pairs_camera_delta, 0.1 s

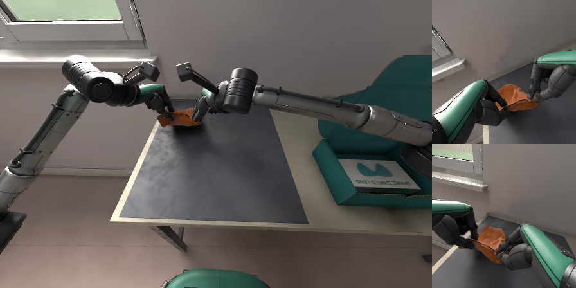R -59 -87 471, -48 50 72, 4 -81 58, 0, tips 15 38 125, 25 47 125, 3 45 125, -10 43 56, -22 42 51. L -138 -90 469, 33 56 76, -4 82 -58, 0, tips 14 -39 125, 17 -52 126, 7 -45 63, -10 -43 56, -22 -42 51. Base. Head 3 34. Camera 394, -1 -67 -74

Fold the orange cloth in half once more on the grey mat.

R: position x=+0 y=+26 z=+0 rotation rx=-1.0 ry=+0.2 rz=-0.1 thumb thumb_x=+2 thumb_y=+23 thumb_z=-9 index index_x=-4 index_y=-9 index_z=-4 middle middle_x=+2 middle_y=-9 middle_z=-5 ring ring_x=+0 ring_y=+0 ring_z=+0 little little_x=+0 little_y=+0 little_z=+0 | L: position x=-1 y=+24 z=-1 rotation rx=-1.0 ry=+0.0 rz=+0.0 thumb thumb_x=+4 thumb_y=-28 thumb_z=-13 index index_x=+4 index_y=+27 index_z=-13 middle middle_x=+0 middle_y=+1 middle_z=+1 ring ring_x=-1 ring_y=+0 ring_z=+0 little little_x=+1 little_y=+1 little_z=+0 | head pan=+0.1 tilt=+0.0
